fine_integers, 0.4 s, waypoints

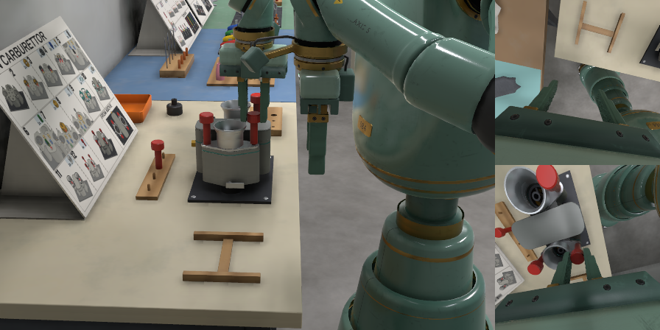R 342 -40 152, 0 0 -100, -93 36 0, 23. L 325 245 193, 0 0 -100, -28 -96 0, 72. Base. Camera 590 1008 529, -20 -89 -40, -98 22 -1
34210,-3993,15240,-17760,25905,-14,2338,32466,24543,19342,-31084,4437,32,7178,0,0,0

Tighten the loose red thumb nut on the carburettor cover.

34257,-3831,15196,-5142,31009,-37,1684,32453,24559,19336,-31082,4434,33,7178,4,1,-1
